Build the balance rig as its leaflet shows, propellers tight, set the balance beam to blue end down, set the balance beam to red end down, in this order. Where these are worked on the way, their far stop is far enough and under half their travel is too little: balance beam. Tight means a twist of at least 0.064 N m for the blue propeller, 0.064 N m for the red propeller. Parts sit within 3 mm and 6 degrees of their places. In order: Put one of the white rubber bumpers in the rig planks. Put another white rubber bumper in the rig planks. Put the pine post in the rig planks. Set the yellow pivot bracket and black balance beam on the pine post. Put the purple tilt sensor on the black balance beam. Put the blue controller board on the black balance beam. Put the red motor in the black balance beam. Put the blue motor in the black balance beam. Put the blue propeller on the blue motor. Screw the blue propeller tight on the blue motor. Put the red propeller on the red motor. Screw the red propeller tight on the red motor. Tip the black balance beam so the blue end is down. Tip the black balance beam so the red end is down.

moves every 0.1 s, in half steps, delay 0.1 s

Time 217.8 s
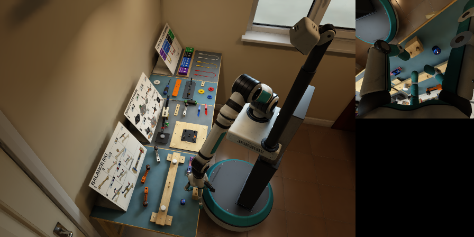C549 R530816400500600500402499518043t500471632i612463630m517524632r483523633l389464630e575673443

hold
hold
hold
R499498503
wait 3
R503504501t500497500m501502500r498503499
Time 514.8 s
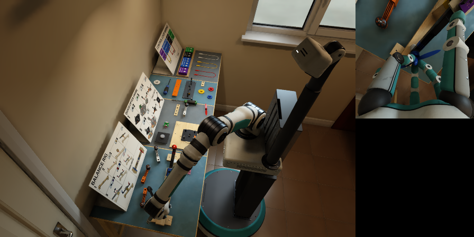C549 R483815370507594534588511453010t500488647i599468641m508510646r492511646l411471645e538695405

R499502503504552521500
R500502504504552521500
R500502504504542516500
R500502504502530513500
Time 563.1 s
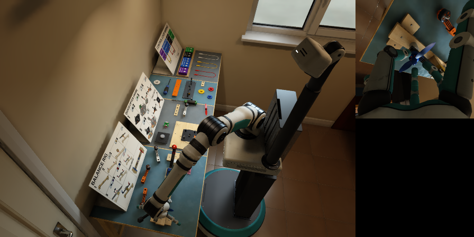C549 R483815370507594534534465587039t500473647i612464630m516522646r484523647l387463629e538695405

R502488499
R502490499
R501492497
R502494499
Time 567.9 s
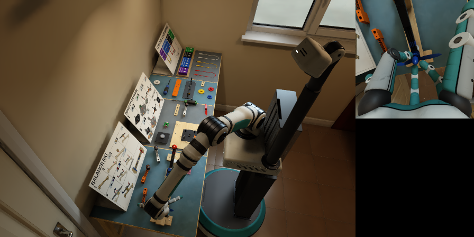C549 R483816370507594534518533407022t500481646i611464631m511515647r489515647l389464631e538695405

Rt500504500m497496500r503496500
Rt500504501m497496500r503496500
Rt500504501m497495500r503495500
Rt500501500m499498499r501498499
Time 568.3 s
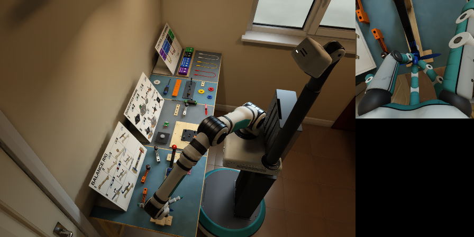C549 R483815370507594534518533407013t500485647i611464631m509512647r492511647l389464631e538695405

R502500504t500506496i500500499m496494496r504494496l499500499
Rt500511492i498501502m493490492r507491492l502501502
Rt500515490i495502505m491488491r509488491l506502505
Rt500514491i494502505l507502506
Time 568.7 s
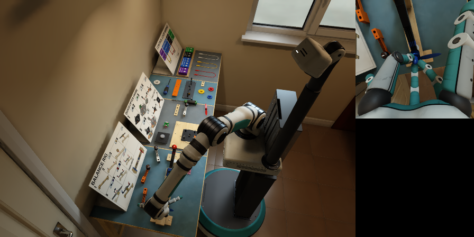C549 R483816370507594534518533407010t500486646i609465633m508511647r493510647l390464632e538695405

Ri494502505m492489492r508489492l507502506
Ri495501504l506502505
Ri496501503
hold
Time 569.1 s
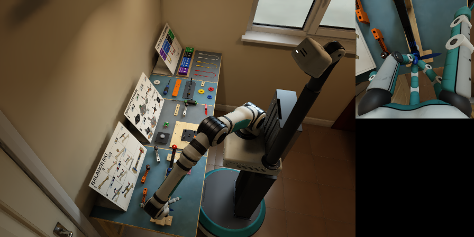C549 R483816370507594534518532407009t500487646i603467638m507511646r493510647l397467638e538695405

hold
R502498504501516506500
R501498502503536514500
R501498502504556521500
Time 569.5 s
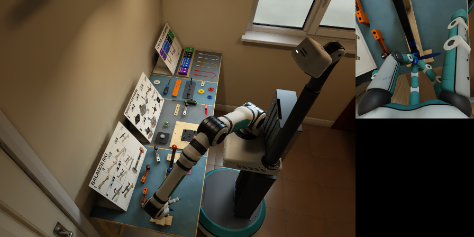C549 R483816370507594534513533406009t500487646i601467640m508511646r493510646l401468641e538695405

R504498503506570526500
R504498503507576528500
R504498503506578529500
R502498504506578529500
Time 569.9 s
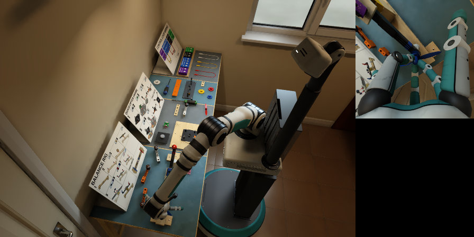C549 R483816370507594535461535415009t500487646i600467640m508510646r494510646l401468641e538695404

R501498502506578529500
R503498501506578529500
R503498501506578529500
R503498501506578529500
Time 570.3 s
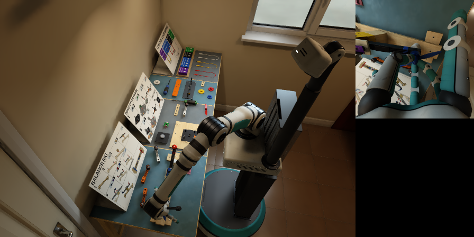C549 R483816370507594534414523455009t500487646i600467640m508510646r494510646l401468641e538695405

R503498501506578529500
R503498501506578529500
R503500501506576529500
R503500501504566525500
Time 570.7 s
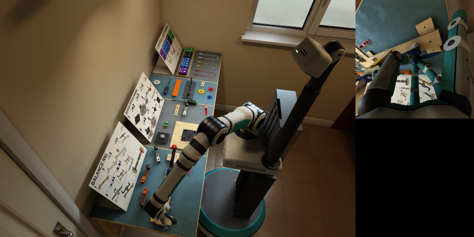C549 R483816370508594534401503513009t500487646i600467640m508510646r493510646l401468641e538695405

R503498501504554521500
R503498501503542514500
R503500501503528510500
R503498501501514506500
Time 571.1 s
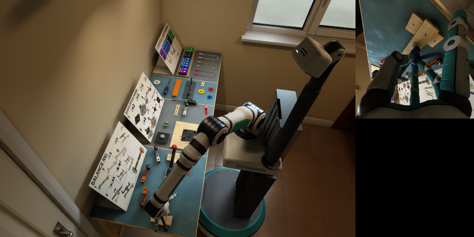C549 R483816370508594534416487553009t500487646i600467640m507510646r493509646l401468641e538695405

hold
hold
R501500502500510504500
R501500502502520508500
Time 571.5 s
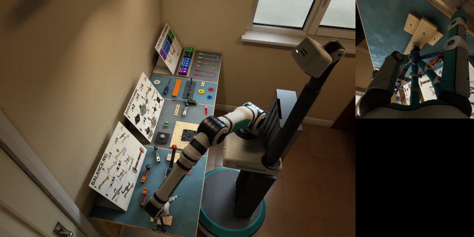C549 R483816370507594534420485558009t500487646i600467640m507510646r493510646l401468641e538695405

R501498502501532511500i499500501m492491494r507489493
R501498502503540514500
R500498500504544516500
R502500499504544516500
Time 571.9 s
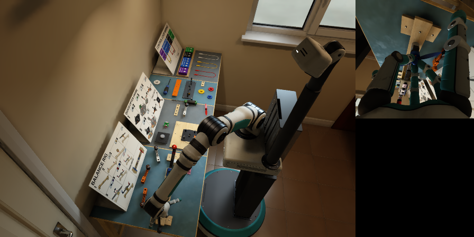C549 R483816370507594534437478575009t500487646i599468640m507510646r493509647l401468641e538695405

R501500502503538514500
R501500502502530513500
R500500500500524509500
R500500500501516506500
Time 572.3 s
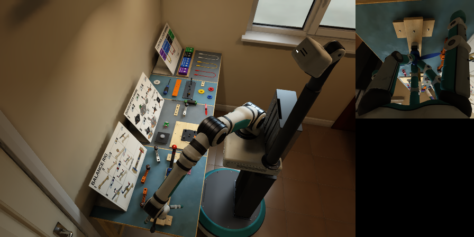C549 R483816370507594534464470588009t500487646i599468640m507511646r492509647l401468641e538695404

R500500500500508504500
Rm494490493r508488491
hold
hold
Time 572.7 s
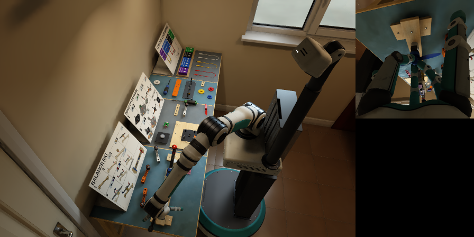C549 R483816370507594534472469591009t500487646i599468640m506511646r492510647l401468641e538695404

R500498500499510503500
R500498500501520506500
R500498500501530511500
R500498500501540515500
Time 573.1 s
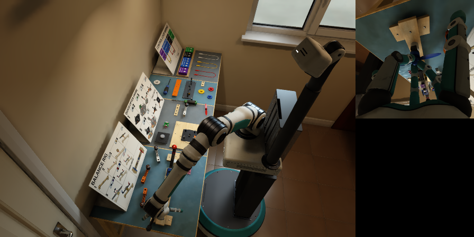C549 R483816370508594534483467593009t500487646i599468640m507511646r492510646l401468641e538696404

R500498500502544517500
R500498500504544516500
R500498500503538514500
R501498502502530513500
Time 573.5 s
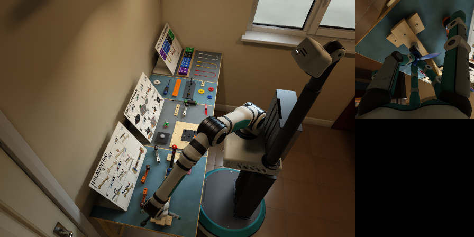C549 R483816370508594534518465592009t500487645i599468640m507511646r492510646l401468641e538696405

R499498503501522511500
R499498503501516506500
R499498503499510503500
hold
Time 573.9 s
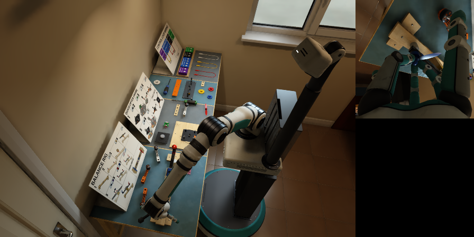C549 R483816370507594534534465587009t500487646i599468640m507511646r492510646l401468641e538695405

hold
Rt500510494m496492495r507491494l499500500
Rt500503498m498497498r502497498
R500496500t500499500m500501500r499500500
hold
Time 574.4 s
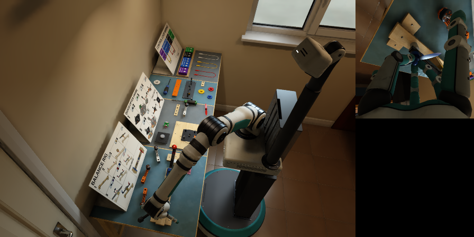C549 R483816370508594534535466587011t500487646i599468640m507511646r492510647l401468641e538695405

Rt500499500m500501500r500500499l501500501
Rm501500499r500500499l500500501
Rt500497499m502502499r499502499l501500501
Rt500493500i504499497m505505500r496506499l496498497
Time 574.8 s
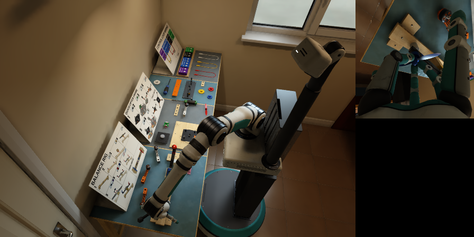C549 R483816370508594534535466587014t500485646i599468640m508513646r490512647l401468641e538695405

Rt500489501i507498495m507508501r493510499l494498496
Rt500489501i507498494m507508501r494510500l490496492
Rt500494501i507498494r496506501
Rt500497500i507498494l495498496
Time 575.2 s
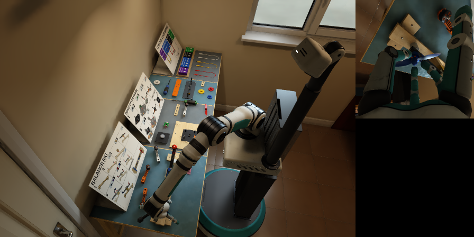C549 R483816370507594534535466587036t500474646i605466636m514520647r484521646l395466636e538695405

Ri507498494l496499496
Rl496499496
hold
hold
hold
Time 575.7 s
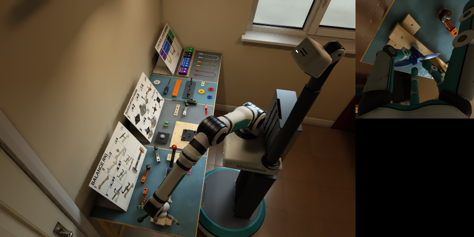C549 R483816370507594534535466587039t500472646i612464629m516522647r483522647l392465634e538695405

R503496501
R503492501
R502490499
R502490499
R502488499
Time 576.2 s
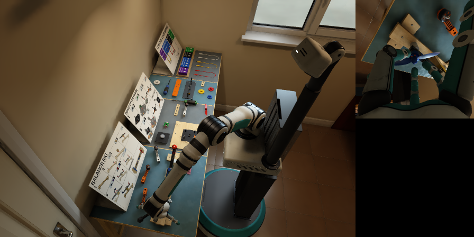C549 R483814370508594534535466587039t500472646i613464629m516522647r483522647l392465634e538695405

R502488499
R502492499
R502494499
hold
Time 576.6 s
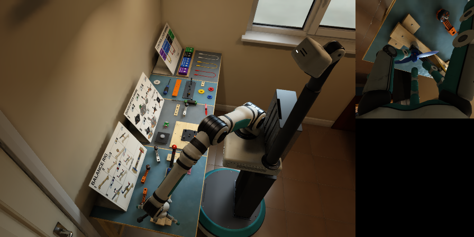C549 R482813369507594534535466587039t500472646i613464629m516522647r483522647l392465634e539694405

hold
R502498504
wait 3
R503498501499482494500t500503500m499498500r502497500l495499495
R503498501498462487500t500502499m499497499r502498499l496499496
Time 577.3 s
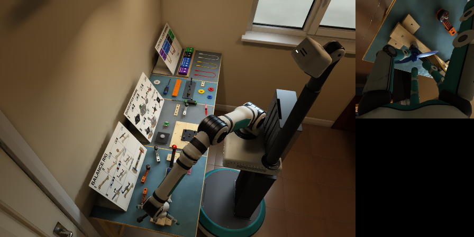C549 R482813369507594534535466587039t500472646i613464629m516522647r483522647l392465634e539694405

R504498500496442479500t500507497i496501503m496494497r504494497l498499498
R504498500494426474500t500501501i500500499m499499500r501499500l495498496
R503498501494420471500t500502499i499500500m498498499r502497499l496499496
R504496503494418470500t500506498i497501503m496495498r504495498l499500499
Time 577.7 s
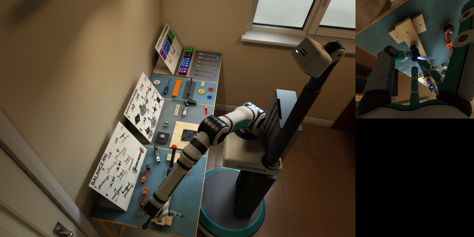C549 R483813369507594534491467594030t500477645i610464631m513518645r486518645l392465633e539694405

R504498503494418470500t500500501i502499499m500501500r500501500l498499498
R501498502494418471500t500497502i501500499m502502502r498503502l498499498
R501498502494418471500i503499498r497504502
R501496502494420470500t500498501
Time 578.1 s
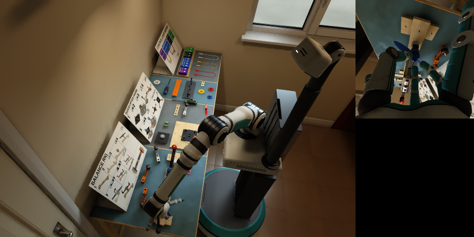C549 R483813369507594534431480569028t500478646i612464630m513518645r487518645l388464630e539694405

R501496502494420470500
R501498502494418470500
R503498501494418471500
R503498501494418471500
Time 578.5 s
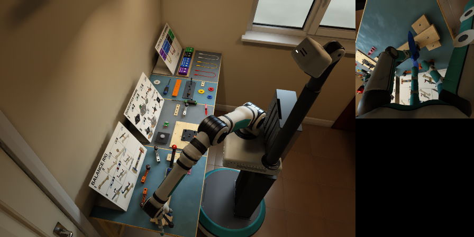C549 R482813369507594534401502515033t500476647i613463629m514519647r486520646l387463629e539694405

R503498501494418470500
R503498501494420470500
R504496503494420471500
R504496503494420471500
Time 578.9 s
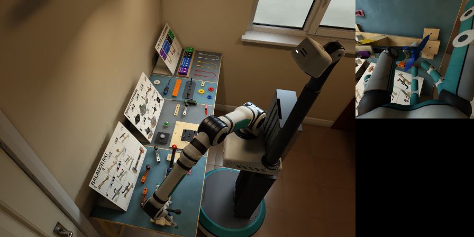C549 R482813369507594534414523454033t500476647i613463629m514519647r485520646l387463629e539694405

R504496503496430475500
R501498502496442479500
R501498502496456484500
R502498504496470488500
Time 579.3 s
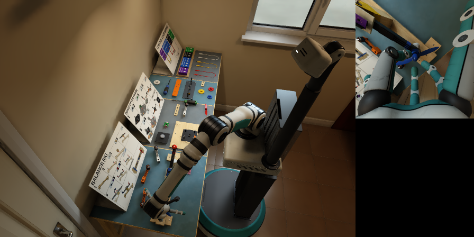C549 R483813369507594535456534417033t500476647i613463629m514519647r485520646l387463629e539694405

R503502505499484494500
R503506505
R503508505
R503508505
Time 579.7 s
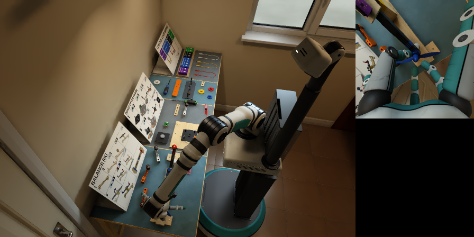C549 R483814370507594535471535411033t500476647i613463629m514519647r485520646l387463629e539695405

R503508505
R503506505
hold
R503500501
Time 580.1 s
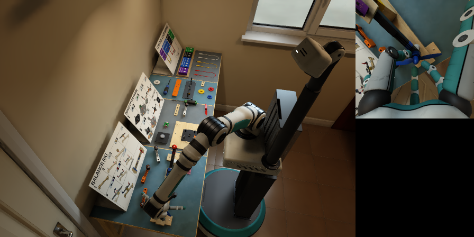C549 R483816370507593535470535411033t500476647i613463629m514519647r485520646l387463629e538695405

hold
hold
Rt500502500m498498500r501499500
Rt500506500m496496500r503496500
Rm496495500
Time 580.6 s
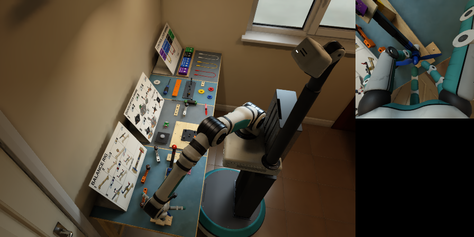C549 R483816370507593535470535411032t500476647i613463629m514519647r486520646l387463629e538696404

Rt500506500m496495500r503496500
Rt500506500m496495500r503496500
Rt500505500m496495499r503496500
Rt500506500m496494499r503496500
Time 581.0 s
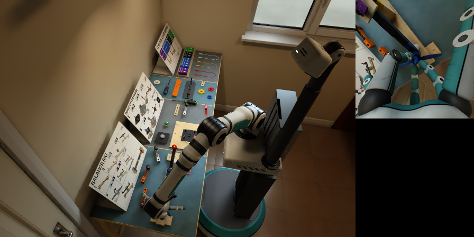C549 R483816370507594535470535411019t500483647i613463629m510514648r489515647l387463629e538696404

Rt500501500m496494499r503496500
Rt500500499m500498499r503496500
Rr503495500
Rr504495499
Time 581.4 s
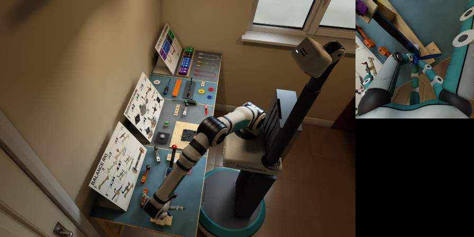C549 R483816370507594535470535411013t500485648i613463629m507512648r492511647l387463629e538696404

Rt500504498m498495498r502498498
Rt500509495i496501504m494491495r504495495l504501503
Rt500512494i494502505m492489494r505492494l506502505
Ri494502505l506502505
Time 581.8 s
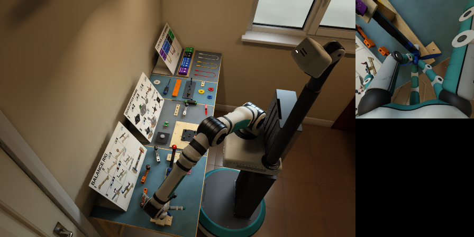C549 R483816370507594535470535411010t500486646i612464630m507511647r493509646l389464631e538696404

R504496503499502503500t500511494i494502505r506493495l506502505
R504496503501516506500t500511494i494502505m494490493r506492494l506502505
R503496501503530510500i494502505m493489493l506502504
R501498502505548518500t500512493i494502504r507491493l506502504
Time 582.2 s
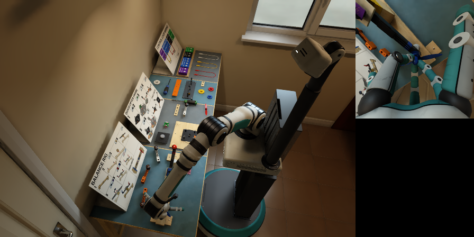C549 R483816370507594535462534414009t500486646i604466637m507511647r493509646l396466636e538695405

R501498502506562524500t500513492i494502504m493488492l506502504
R503498501504568525500t500515491m492487491r508490493l506502504
R503498501504568525500i495502503m491488491l507502504
R503498501504568525500m490488491r506489493l507502504
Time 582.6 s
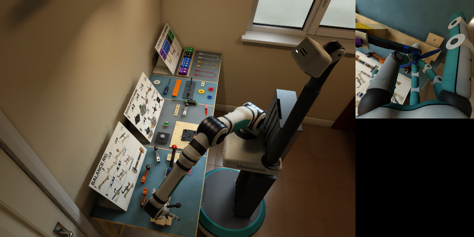C549 R482816370507594535422527443009t500486646i598468641m508510647r495509646l403468641e538696405

R504498500504568525500i496501502m489489491r505489493l506502503
R504496498505560522500i497501502m488489491r504489493
R503496496505548518500
R503498496503536514500i497501501m486490491r503488493
